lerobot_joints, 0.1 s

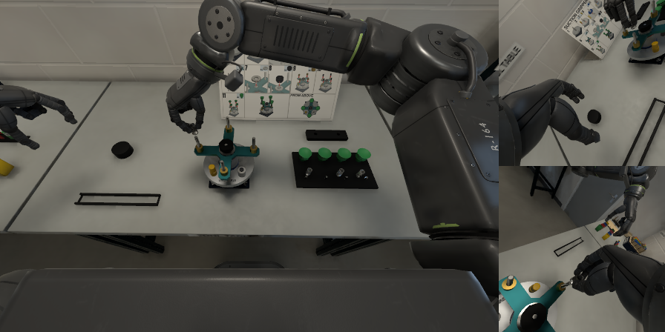R joints 99 12 -86 90 116 -63 -29, 418 128 199, -1 -1 -100, -26 97 -1, 7, tips 12 30 105, 20 50 106, 5 50 106, -8 35 50, -18 34 45. L joints 126 103 -100 121 100 -79 -4, 381 401 221, 0 0 -100, -91 42 0, 64, tips 12 -1 105, 20 -78 105, 5 -78 105, -9 -34 56, -18 -33 50. Torso joints 687. Base. Head 0 57. Camera 123 4 494, 54 0 -84, 0 -100 0
{"right_j1.pos": 98.6, "right_j2.pos": 11.6, "right_j3.pos": -86.2, "right_j4.pos": 90.4, "right_j5.pos": 115.6, "right_j6.pos": -62.6, "right_j7.pos": -28.6, "right_grip.pos": 9, "right_thumb_x.pos": 12.4, "right_thumb_y.pos": 30.2, "right_thumb_z.pos": 104.8, "right_index_x.pos": 19.9, "right_index_y.pos": 50.0, "right_index_z.pos": 105.6, "right_middle_x.pos": 5.3, "right_middle_y.pos": 49.7, "right_middle_z.pos": 105.6, "right_ring_x.pos": -7.9, "right_ring_y.pos": 34.8, "right_ring_z.pos": 49.6, "right_little_x.pos": -18.2, "right_little_y.pos": 34.1, "right_little_z.pos": 44.8, "left_j1.pos": 126.1, "left_j2.pos": 102.6, "left_j3.pos": -99.8, "left_j4.pos": 121.2, "left_j5.pos": 99.6, "left_j6.pos": -78.8, "left_j7.pos": -3.8, "left_grip.pos": 79, "left_thumb_x.pos": 12.4, "left_thumb_y.pos": -1.2, "left_thumb_z.pos": 104.6, "left_index_x.pos": 19.5, "left_index_y.pos": -77.9, "left_index_z.pos": 105.3, "left_middle_x.pos": 4.9, "left_middle_y.pos": -77.8, "left_middle_z.pos": 105.4, "left_ring_x.pos": -8.6, "left_ring_y.pos": -34.1, "left_ring_z.pos": 55.5, "left_little_x.pos": -18.0, "left_little_y.pos": -32.6, "left_little_z.pos": 49.9, "t1.pos": 687.1, "forward.pos": 0.0, "left.pos": 0.0, "turn_left.pos": 0.0, "pan.pos": 0.1, "tilt.pos": 57.2}

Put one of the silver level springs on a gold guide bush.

{"right_j1.pos": 98.5, "right_j2.pos": 11.0, "right_j3.pos": -87.5, "right_j4.pos": 90.0, "right_j5.pos": 115.5, "right_j6.pos": -61.0, "right_j7.pos": -29.2, "right_grip.pos": 0, "right_thumb_x.pos": 12.7, "right_thumb_y.pos": 37.4, "right_thumb_z.pos": 102.8, "right_index_x.pos": 19.3, "right_index_y.pos": 47.2, "right_index_z.pos": 104.6, "right_middle_x.pos": 5.2, "right_middle_y.pos": 46.7, "right_middle_z.pos": 104.2, "right_ring_x.pos": -7.9, "right_ring_y.pos": 34.9, "right_ring_z.pos": 49.5, "right_little_x.pos": -18.0, "right_little_y.pos": 34.1, "right_little_z.pos": 44.7, "left_j1.pos": 126.2, "left_j2.pos": 102.6, "left_j3.pos": -99.8, "left_j4.pos": 121.2, "left_j5.pos": 99.6, "left_j6.pos": -78.8, "left_j7.pos": -3.7, "left_grip.pos": 80, "left_thumb_x.pos": 12.4, "left_thumb_y.pos": -0.8, "left_thumb_z.pos": 104.6, "left_index_x.pos": 19.5, "left_index_y.pos": -78.3, "left_index_z.pos": 105.3, "left_middle_x.pos": 4.9, "left_middle_y.pos": -77.6, "left_middle_z.pos": 105.4, "left_ring_x.pos": -8.6, "left_ring_y.pos": -34.1, "left_ring_z.pos": 55.6, "left_little_x.pos": -17.8, "left_little_y.pos": -32.5, "left_little_z.pos": 49.9, "t1.pos": 686.9, "forward.pos": 0.0, "left.pos": -0.1, "turn_left.pos": 0.0, "pan.pos": 0.0, "tilt.pos": 57.2}
